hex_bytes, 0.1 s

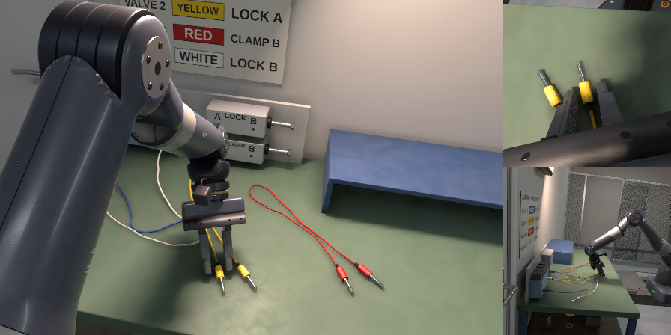R -29 535 466, 14 82 -55, -97 0 -25, 27. Base. Camera 555, 3 56 83, 100 -6 0

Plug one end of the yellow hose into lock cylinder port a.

80080180A800800800C0B800800800
